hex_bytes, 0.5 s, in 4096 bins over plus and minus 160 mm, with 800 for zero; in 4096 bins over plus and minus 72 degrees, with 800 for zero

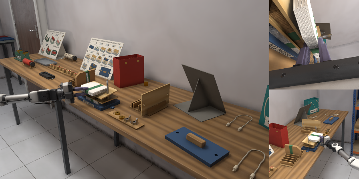R -272 460 1150, 97 -3 22, -3 -100 -2, 19. Base. Camera 550, 0 37 93, 100 1 0

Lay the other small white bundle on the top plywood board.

7FB8047FC800800800B92800800800
